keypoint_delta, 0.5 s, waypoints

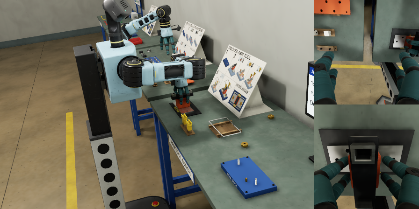R 49 748 1747, 0 100 0, 25 0 -97, 56, tips 19 -36 131, 19 36 131, -19 36 131, -19 -37 131. L 1 527 1985, 0 100 0, 26 0 -96, 112, tips 19 66 131, 19 -66 131, -19 -66 131, -19 66 131. Base. Camera 807, -5 40 92, 99 12 0

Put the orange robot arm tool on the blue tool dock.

R500500500503500490498500509t500500500i500491500m500491500r500502500 L500500500500500500500500500
